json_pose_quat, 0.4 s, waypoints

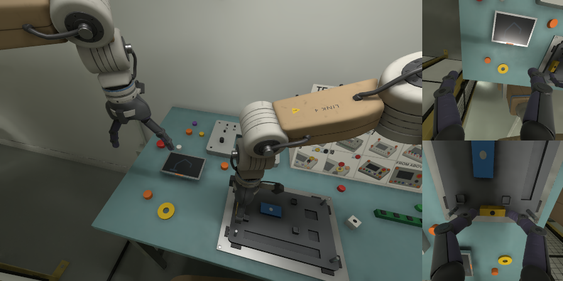R 341 -64 48, 0 0 -100, -98 18 0, 57, tips 0 -37 146, 0 37 147. L 414 208 210, 0 0 -100, 0 -100 0, 126, tips 0 75 146, 0 -74 147. Base. Camera 101 6 563, 69 5 -72, 7 -100 0
{"right": {"position": [0.341, -0.064, 0.048], "rotation": [0.001, -0.639, 0.769, -0.002], "gripper": 0.057, "thumb": [0.000, -0.037, 0.146], "index": [0.000, 0.037, 0.147]}, "left": {"position": [0.414, 0.208, 0.210], "rotation": [0.001, 1.000, 0.000, -0.001], "gripper": 0.126, "thumb": [0.000, 0.075, 0.146], "index": [0.000, -0.074, 0.147]}, "base": [0.000, 0.000, 0.000]}

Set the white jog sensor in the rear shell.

{"right": {"position": [0.338, -0.130, 0.079], "rotation": [-0.001, -0.581, 0.814, -0.002], "gripper": 0.063, "thumb": [0.000, -0.040, 0.146], "index": [0.000, 0.040, 0.147]}}
